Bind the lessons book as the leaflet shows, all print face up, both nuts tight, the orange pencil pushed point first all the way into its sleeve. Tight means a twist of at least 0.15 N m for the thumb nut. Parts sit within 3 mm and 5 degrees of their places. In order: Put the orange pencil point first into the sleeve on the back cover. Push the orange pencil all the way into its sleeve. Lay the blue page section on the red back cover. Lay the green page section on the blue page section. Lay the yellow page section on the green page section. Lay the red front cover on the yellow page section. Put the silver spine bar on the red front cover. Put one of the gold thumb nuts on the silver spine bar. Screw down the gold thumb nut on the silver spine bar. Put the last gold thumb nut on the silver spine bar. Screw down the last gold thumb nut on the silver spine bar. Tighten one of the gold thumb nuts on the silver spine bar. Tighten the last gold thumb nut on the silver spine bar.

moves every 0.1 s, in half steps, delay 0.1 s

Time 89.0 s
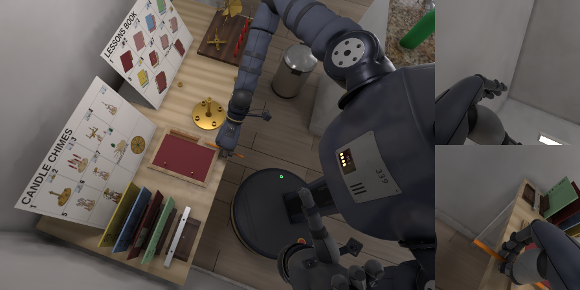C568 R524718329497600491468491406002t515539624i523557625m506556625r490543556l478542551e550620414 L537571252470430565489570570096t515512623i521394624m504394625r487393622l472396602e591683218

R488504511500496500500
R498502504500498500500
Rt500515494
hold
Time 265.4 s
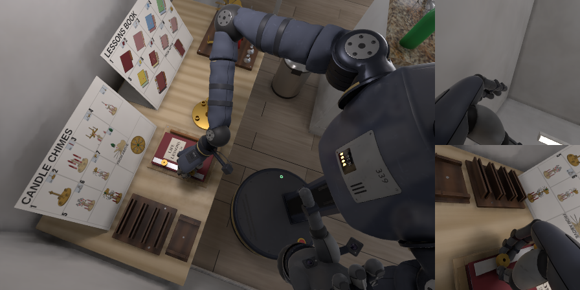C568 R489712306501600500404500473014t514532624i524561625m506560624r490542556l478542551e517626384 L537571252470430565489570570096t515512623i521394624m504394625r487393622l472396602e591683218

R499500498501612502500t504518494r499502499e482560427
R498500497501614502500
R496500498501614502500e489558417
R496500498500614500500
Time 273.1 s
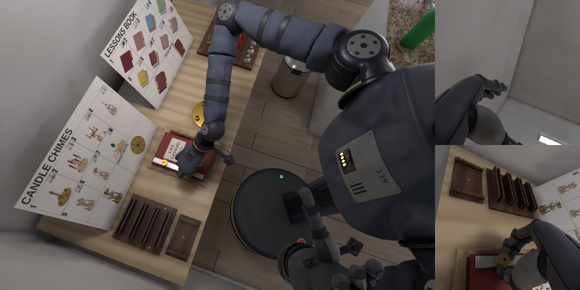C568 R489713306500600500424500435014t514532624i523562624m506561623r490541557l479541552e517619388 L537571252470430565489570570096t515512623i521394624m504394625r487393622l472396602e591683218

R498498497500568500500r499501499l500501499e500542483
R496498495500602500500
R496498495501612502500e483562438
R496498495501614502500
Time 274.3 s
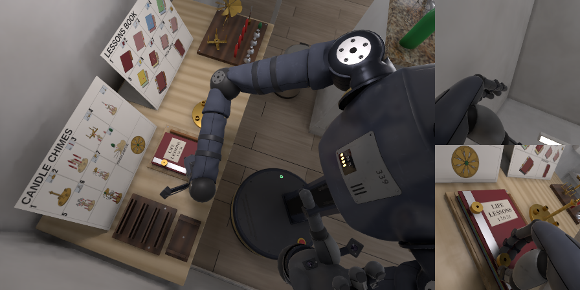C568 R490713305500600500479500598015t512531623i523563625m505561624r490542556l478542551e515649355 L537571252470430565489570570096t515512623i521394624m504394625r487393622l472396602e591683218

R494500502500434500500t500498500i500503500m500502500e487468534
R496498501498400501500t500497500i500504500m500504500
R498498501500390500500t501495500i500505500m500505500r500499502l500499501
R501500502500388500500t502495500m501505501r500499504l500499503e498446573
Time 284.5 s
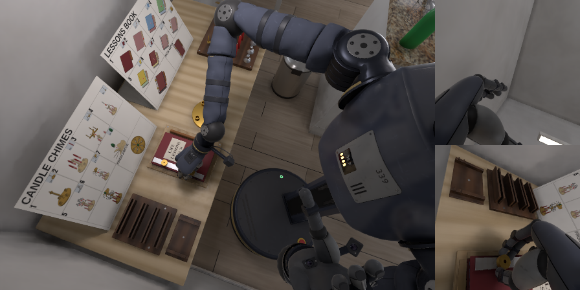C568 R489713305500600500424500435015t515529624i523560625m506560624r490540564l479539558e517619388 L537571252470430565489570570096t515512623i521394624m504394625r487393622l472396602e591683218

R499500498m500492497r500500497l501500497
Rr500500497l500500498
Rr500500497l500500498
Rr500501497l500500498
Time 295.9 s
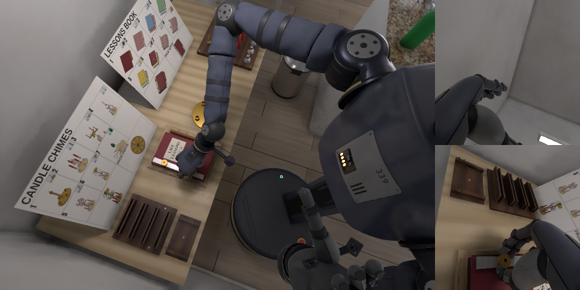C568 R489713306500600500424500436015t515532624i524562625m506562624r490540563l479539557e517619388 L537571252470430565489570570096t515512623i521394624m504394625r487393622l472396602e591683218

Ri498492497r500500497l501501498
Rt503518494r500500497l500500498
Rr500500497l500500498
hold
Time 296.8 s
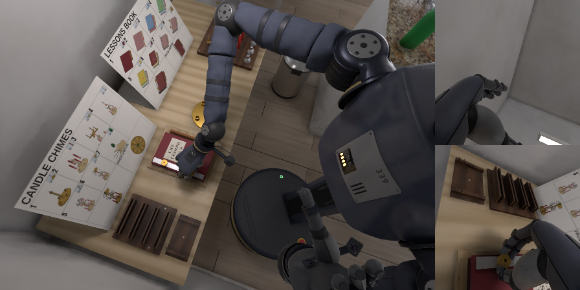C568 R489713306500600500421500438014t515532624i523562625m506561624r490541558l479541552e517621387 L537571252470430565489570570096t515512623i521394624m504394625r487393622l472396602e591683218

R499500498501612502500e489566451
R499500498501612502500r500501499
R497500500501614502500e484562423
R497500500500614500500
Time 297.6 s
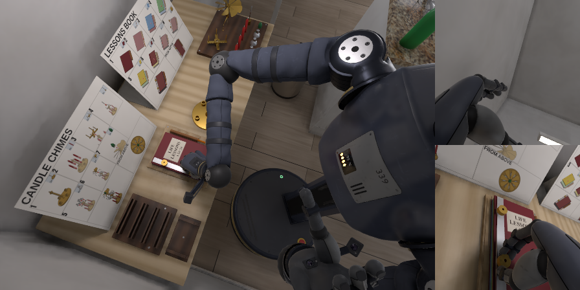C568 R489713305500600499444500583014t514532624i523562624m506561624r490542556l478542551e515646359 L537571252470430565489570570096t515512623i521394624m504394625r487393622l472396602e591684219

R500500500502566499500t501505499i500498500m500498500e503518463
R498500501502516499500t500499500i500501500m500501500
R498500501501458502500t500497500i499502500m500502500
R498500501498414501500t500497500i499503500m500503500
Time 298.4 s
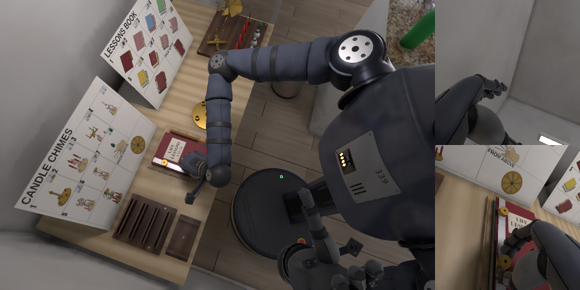C568 R489713305500600500413500550027t514526624i523567625m506568625r490542558l478541553e514637371 L537571252470430565489570570096t515512623i521394624m504394625r487393622l472396602e591683218

R503500500500388500500e514440577
R503500500499388498500t500498500r500499505l500500503
R501500502499390498500t500498501r500500502l500500502e515434561
R500500503497398500500r500500502l500500502
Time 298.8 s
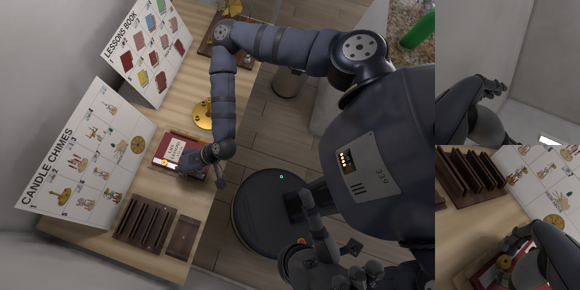C568 R489713305500600501405501469030t515524624i524569625m506569625r490540565l478540558e516624385 L537571252470430565489570570096t515512623i521394624m504394625r487393622l472396602e591683218

R498500501497436500500t500500501
R497500500497476500500t500501500
hold
Rt500506499i500497500m501497500
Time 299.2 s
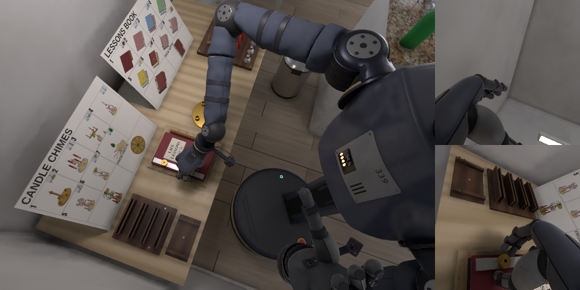C568 R489713305500600500424500435031t515523625i524569625m506570625r490540566l478539559e517619388 L537571252470430565489570570096t515512623i521394624m504394625r487393622l472396602e591683218

Rt500512499i500489500m501489500
Rt500506499i500499500m500498500
Rt500499500i500499500m499500500
Rt500500499i500499500m499498499
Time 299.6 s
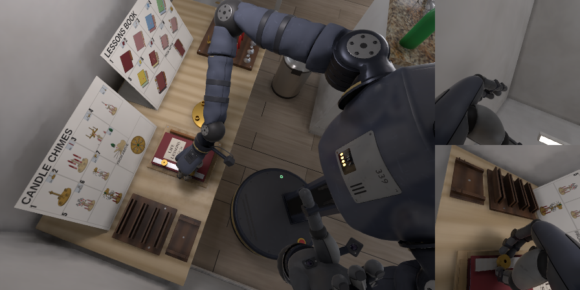C568 R489713305500600500424500435020t515529624i524564625m507566626r490540566l478539559e517619388 L537571252470430565489570570096t515512623i521394624m504394625r487393622l472396602e591683218

Rt500508498i499493499m500493498r500500499l500500499
Rt501516496i499490498m500490497r500500497l501500497
Rt502520494i499491497m500488496
Rr500500497l501501497
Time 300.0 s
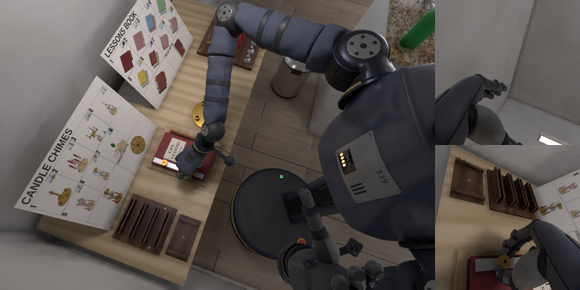C568 R489713305500600500424500435017t515530624i523560625m507565626r490540564l479539557e517619388 L537571252470430565489570570096t515512623i521394624m504394625r487393622l472396602e591683218

Rm499488495r500500497l501500498
Rl500500498
Rr500500497l500500498
hold
Rr500501497l500501498
hold
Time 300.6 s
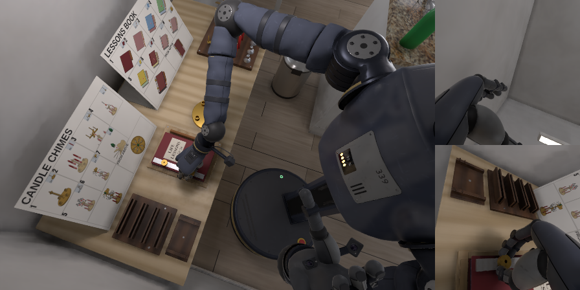C568 R489713305500600499424500435015t515531624i524559624m507564626r490540559l479540553e517619388 L537571252470430565489570570096t515512623i521394624m504394625r487393622l472396602e591683218

R498498501502508499500
R498500501502548499500r500501498l500501498e499526488
R497500500501590502500
R497500502501610502500t505519494i499496499m498486494e489562451
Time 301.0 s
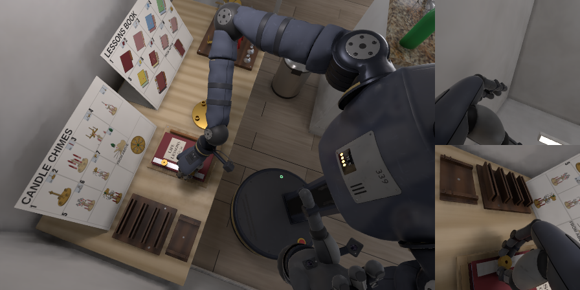C568 R490713304500600499407500463015t514531624i523556623m508566626r490541557l478541551e517625385 L537571252470430565489570570096t515512623i521394624m504394625r487393622l472396602e591683218

R496502508503608500500i499499500r499502499
R495504514504584499500t501515495i499498500m498485495
R502506520503558498500t498509497i500497499m498486495e493526466
R505500506498486501500i500495498m497487495e501492509 B500500500
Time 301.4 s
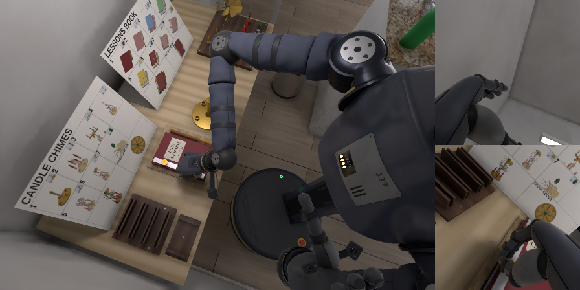C568 R488712302499600498402500522000t518545620i523555624m509563626r490543556l478542551e514635374 L536571250470430564489570571096t515512623i521394624m504394625r487393622l472396602e591683218

Rt499506498i500494498
R506498508m498489496
hold
R505500504503500498500t498506498i498493498m500492497
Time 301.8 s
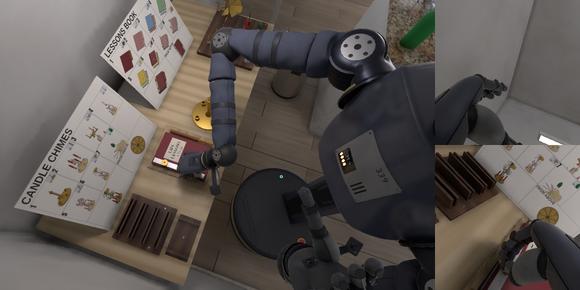C568 R488712303499600497400499507000t519546620i524555624m506557625r490543556l478542551e515633377 L537571252470430565489570570096t515512623i521394624m504394625r487393622l472396602e591683218

R502500499500500500500t498505498
Rt498506498m499492497
Ri499493498m499492497
hold
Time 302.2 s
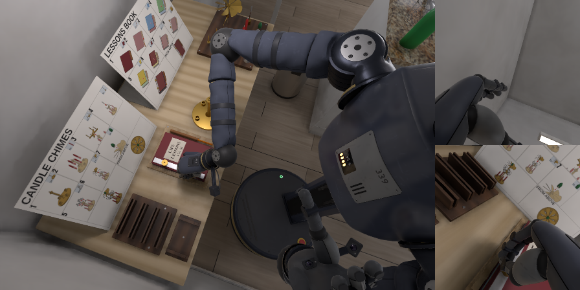C568 R488712302498600497400498507000t518546621i523555624m506556625r490543556l478542551e515633377 L537571252470430565489570570096t515512623i521394624m504394625r487393622l472396602e591683218

R502500499500500500500t499507497i499492498
Rt500508497
Rm499493497
Ri498492497
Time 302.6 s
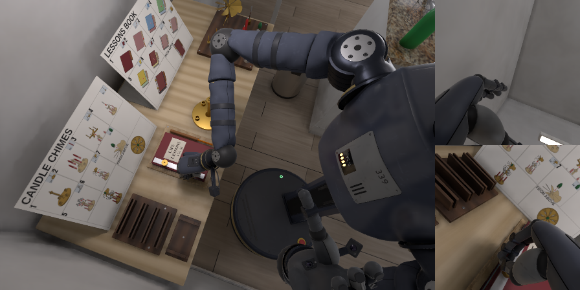C568 R487712302498600497400498508000t517546621i524554625m506554624r490543556l478542551e515633376 L537571252470430565489570570096t515512623i521394624m504394625r487393622l472396602e591683218

Rt500508497m500493497
R507500503t500503499i499497498m500497498r500499501l500500501
R509500506503498498500t499489502i501508500m501508500r500498504l501499503
R509502506t498477503i502517501m500516501r500498508l501498507
Rt497474504i500514501m500517501r500499505l500498505
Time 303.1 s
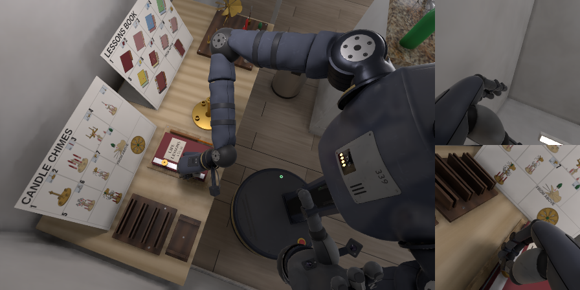C568 R488712302498600498400499507000t518544621i524558625m506559624r490541558l478541553e515633377 L537571252470430565489570570096t515512623i521394624m504394625r487393622l472396602e591683218

R505502504t496474502i499512500
R501500502t498488501r500500502l500500502
R501502509t499498500m500501500
R502506516r500500502
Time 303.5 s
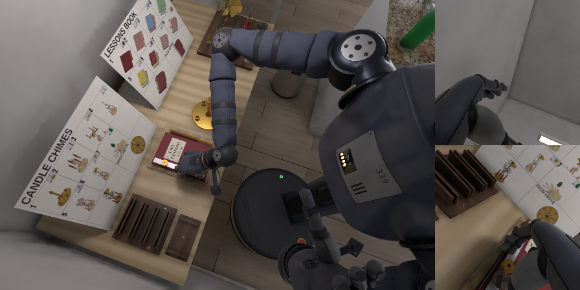C568 R489712303499600498400499507041t515517625i524573625m506573626r490541563l478539558e515633378 L537571252470430565489570570096t515512623i521394624m504394625r487393622l472396602e591683218

R502504513500480500500t500503500r500500502l501500501
R502502506500456500500t500502500
R501502502500444500500l500500501e507466534
R501504502500442500500t499503500i500498500m500497500
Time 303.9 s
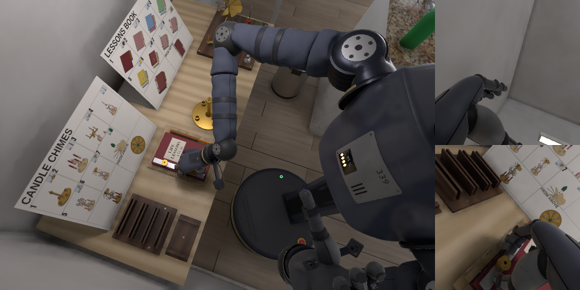C568 R489713305499600498401499487037t516521625i524573625m506573626r490541566l479539559e517628383 L537571252470430565489570570096t515512623i521394624m504394625r487393622l472396602e591683218

R500504500503460500500t499511500i500490500m500489500
R500504500504482499500t500512500i500489500m500488500
Rt500512500i500489500m500488500
R503504500t501504499i500501500m500500499
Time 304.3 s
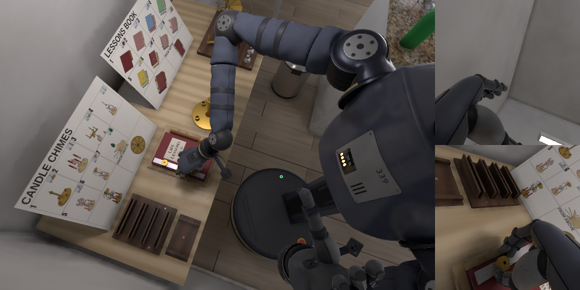C568 R489713306499600500407500463021t515527625i524564625m506563625r490541566l478539559e517625385 L537571252470430565489570570096t515512623i521394624m504394625r487393622l472396602e591683218

Rt501512496i499499499m500500498r500500498l501500498
R500504500499502498500t502520492i499496497m500496496r500500497
Rt503521492i499492497m500493497l501500497
Rt503521492i499491497m499490497r500500497
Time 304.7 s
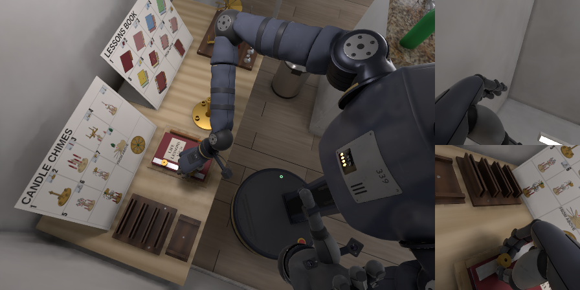C568 R490713306500600500407500464015t514532623i523563624m506562623r490541564l479539558e517626385 L537571252470430565489570570096t515512623i521394624m504394625r487393622l472396602e591683218

Rt503520493r500500497l501500498
Rl501501498
Rr500500497l500500498
R499500498500512500500
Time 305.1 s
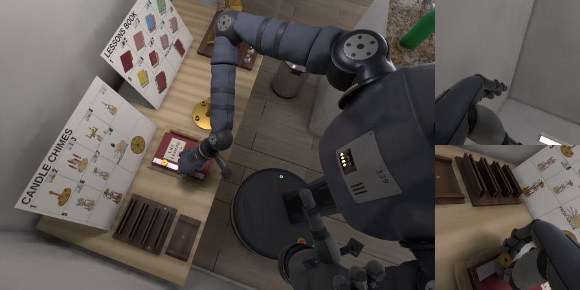C568 R489713306500600500407500464014t514532624i523562624m505560624r490541561l479540555e517626385 L537571252470430565489570570096t515512623i521394624m504394625r487393622l472396602e591683218

R499500498500528500500t503521492m500492497r500501497l500500498
R499500498500536500500
R499500498500538500500e491516477
R500500500500526500500r500501498l500501498
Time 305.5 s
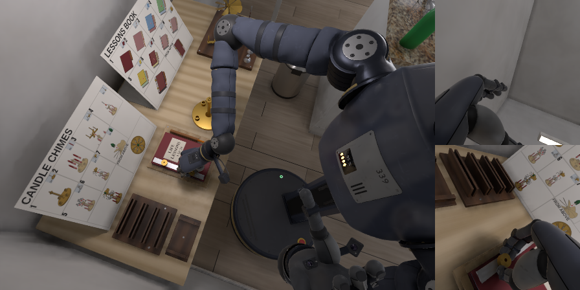C568 R489713306500600500401500483014t513532623i523562624m506561624r490541558l479540553e516629382 L537571252470430565489570570096t515512623i521394624m504394625r487393622l472396602e591683218

Rt506522493i499490498m500491497
hold
hold
R499500498
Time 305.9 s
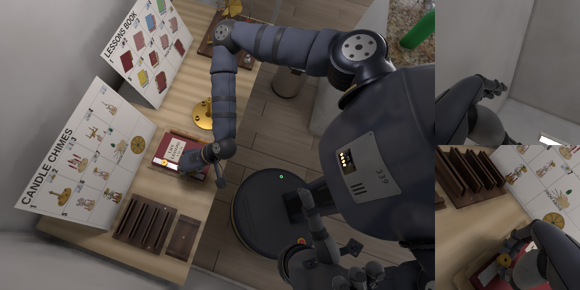C568 R489713306500600500400500491013t512533624i524561625m506561624r490542556l478541551e516630381 L537571252470430565489570570096t515512623i521394624m504394625r487393622l472396602e591683218

Rt507522492i498490496m500490496r499501500l500501500
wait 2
R499500498500516500500
R499500498500530500500
R499500498500522500500t509523492
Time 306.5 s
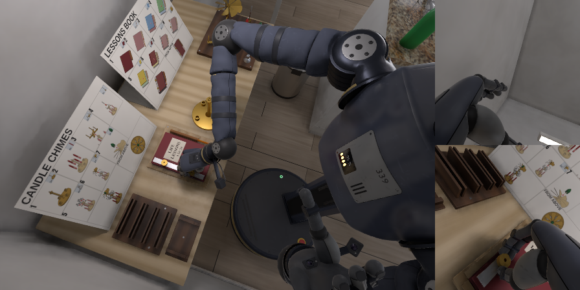C568 R489713306500600500400500498013t511532624i524561625m507561624r489543556l478542551e516632379 L537571252470430565489570570096t515512623i521394624m504394625r487393622l472396602e591683218

Rt512523492
Rt513525491i497489496m499488495
R500500500500502500500
hold
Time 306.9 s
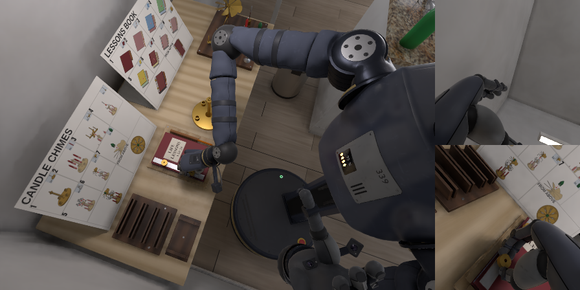C568 R489713306500600500400500504013t509533624i524560624m507561624r489543556l478542551e515632379 L537571252470430565489570570096t515512623i521394624m504394625r487393622l472396602e591683218

Rt515525490m498487495
R500500500500500500500
hold
Rt516525490m500488495
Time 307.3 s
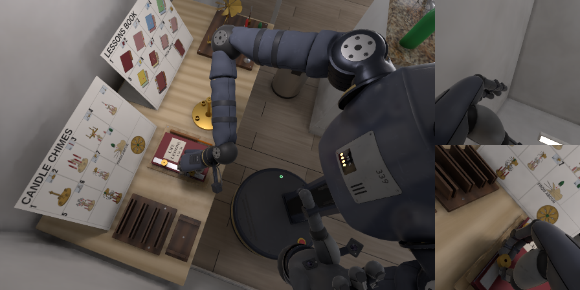C568 R489713306500600500400500503012t510533624i524561625m505560624r489543556l478542551e515632379 L537571252470430565489570570096t515512623i521394624m504394625r487393622l472396602e591683218

hold
Rt517525490i497488496
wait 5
Rt512517495i498492497m499492497
Rt503504499i499498499m500498499
Rt500499500i500501500m500501500
Rt500498500i500503500m500502500
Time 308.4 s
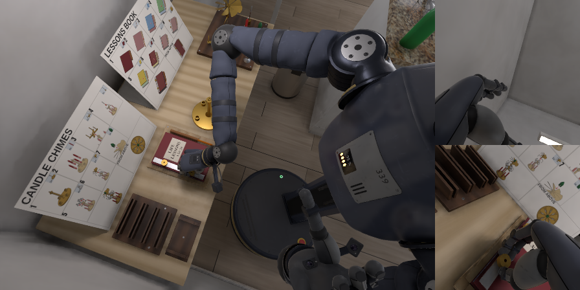C568 R489713306500600500400500503014t510531624i524561625m506561624r489543556l478542551e515632379 L537571252470430565489570570096t515512623i521394624m504394625r487393622l472396602e591683218

R502502499t500497500i500504500m500503500
R502502499500494500500t501494500i500506500m500506500r500500501l500500501
R500502500500460500500t503490500i500509501m500513501r500499502l501498503
R498500501500422500500t504492500m500515501r500498506l501497504e511456546
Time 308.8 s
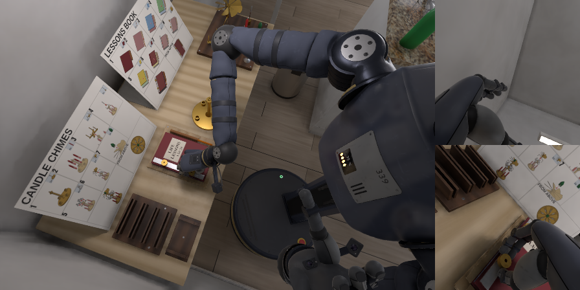C568 R489713305500600500400500498023t510527624i525566625m506564624r489543557l478542552e516631381 L537571252470430565489570570096t515512623i521394624m504394625r487393622l472396602e591683218

R501500502499404498500i499505500m501514501r500499504l500499504
R501500502499406498500t503507500i499494500m501500502r500499507l501499506e505442534
R500498503499440498500t502514500i499487500m500491501
R497494500i500488500m500489500
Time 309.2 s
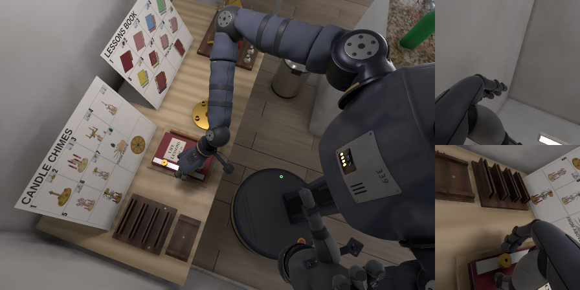C568 R489713306500600501421500439032t514524624i524569626m507575626r490541564l478539558e517620388 L537571252470430565489570570096t515512623i521394624m504394625r487393622l472396602e591683218

Rt500504500m500487499l500500501
R499498498498500501500t500502499i500498499m500499499
Rt501510496i499495498m499498498r500500498l500501498
Rt502515495i499495498m499498498r500500497l501500497
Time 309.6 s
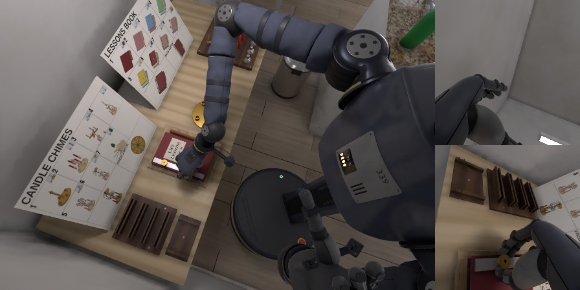C568 R489713305500600500423500436018t515529624i524561626m507565625r490541566l478539560e517620388 L537571252470430565489570570096t515512623i521394624m504394625r487393622l472396602e591683218

Rt501510497i499496498m500499499l501501497
Rt501510497i499494498m500499500r500500497l501501497
R497498500t501512497i499493498m500498500r500500497
Rt502514496i498492498m500497499l500500498
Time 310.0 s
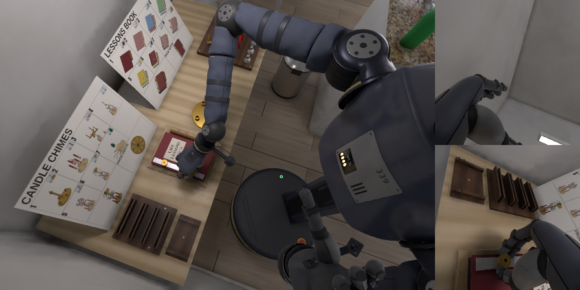C568 R489713306500600500423500436016t515531624i524561625m506564624r490541562l479540556e517620388 L537571252470430565489570570096t515512623i521394624m504394625r487393622l472396602e591683218

R497498500500506500500t502517494i498491497m500496498r500501497l500500498
R497498500500546500500l500500498
R497498500500588500500t501518494i498489496m500495498r500501497l500501498e496552471
R497498500500608500500i498489497m500495499r500501497l500501498
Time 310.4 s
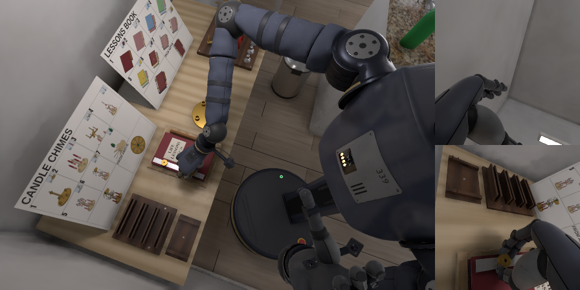C568 R490713306501600500411500455014t515533623i524561625m506563623r490541559l478540553e517626386 L537571252470430565489570570096t515512623i521394624m504394625r487393622l472396602e591683218

R496498501501612502500l500501498e481558432
R496498501503614500500t503518494i498490497
R498498501503614500500
R498500501502612499500e494556420
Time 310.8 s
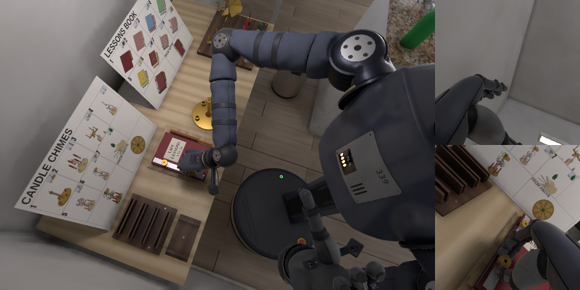C568 R489713305500600499406500534014t514532624i524559625m506563624r490542556l478541551e515639371 L537571252470430565489570570096t515512623i521394624m504394625r487393622l472396602e591683218

R500500503502612499500
R500500500503612500500e506546429
R500500500503604500500t503514496i499494498m500496498r500501500e504534438
R502500499502566499500t501505499i500498499m500498499
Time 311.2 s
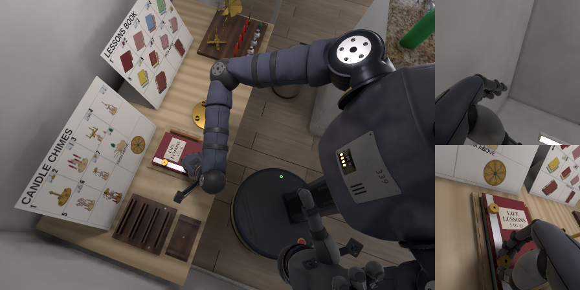C568 R489713305500600500462500592014t514532624i524559625m506563624r490542556l478541551e515648356 L537571252470430565489570570096t515512623i521394624m504394625r487393622l472396602e591683218

R503498500500516500500t500499500i500501500m500501500r500499500
R501498502500456500500t500497500i500502500m500501500r500499500
R498498501500412500500t500496500i499503500m500503500e488460548
R500500500500392500500t500496500i499503500m500504500
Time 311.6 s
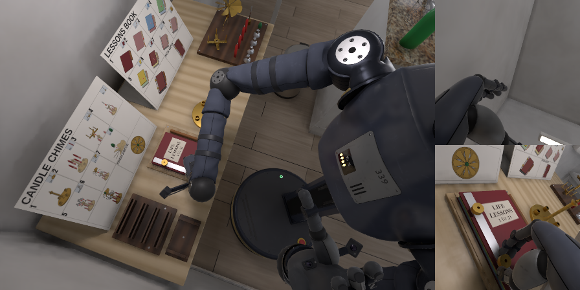C568 R489713305500600500458500591018t514529624i524562626m506565624r490542556l478541551e514645360 L537571252470430565489570570096t515512623i521394624m504394625r487393622l472396602e591683218

R501500502500388500500t501494500i500508500m500504501r500500503l500500503e494446571
R503500500499388498500t501496500r500499504l500499503
R501500502499388498500r500499507l501498506e507442579
R501500502500388500500m500501500l501499503
